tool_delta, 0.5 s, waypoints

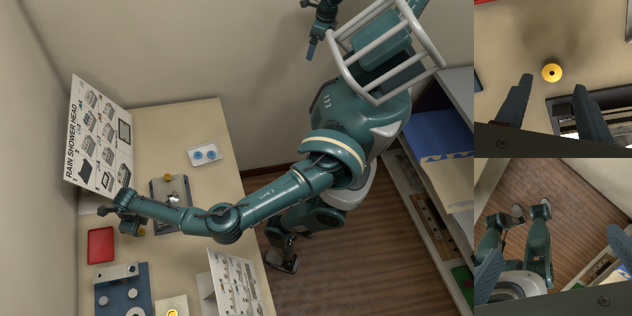R 332 848 987, 0 100 0, 46 0 89, 110. L -256 1132 410, -1 100 1, 20 0 98, 43. Base. Camera 1195, 5 85 52, 100 -6 0

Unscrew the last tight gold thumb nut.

R500500500 L485577430500500608497 B500500500
